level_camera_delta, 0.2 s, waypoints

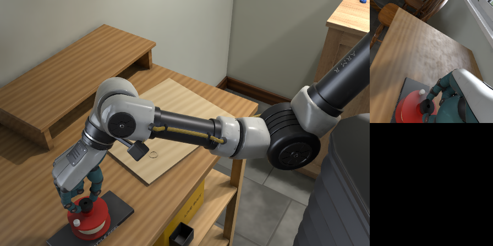R -192 638 459, 0 100 0, -81 0 -58, 11, tips 11 29 125, 18 64 125, 7 44 70, -10 42 62, -21 41 56. Camera 1548, 0 68 73, 100 -1 0

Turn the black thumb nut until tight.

R500500500500500500489t507505499i498496499m500500499r500500500l500500500
